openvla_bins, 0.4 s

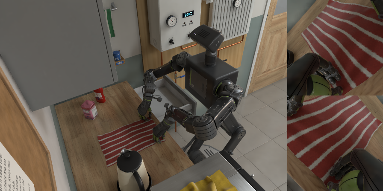R 33 151 1527, 29 63 72, -71 65 -28, 11, tips 15 34 125, 21 60 125, 4 60 125, -13 60 122, -27 62 110. L 105 261 1382, 19 75 63, 96 -28 5, 10, tips 15 -34 124, 22 -60 126, 4 -59 126, -13 -60 122, -28 -62 109. Base. Camera 2002, -9 -78 -62

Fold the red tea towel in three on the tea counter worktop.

127 125 131 129 128 128 30 128 128 128 129 128 128 128 128 128 128 128 128 128 128 128 135 123 132 129 128 127 28 128 128 128 127 128 128 128 128 128 128 128 128 128 128 128 128 128 128
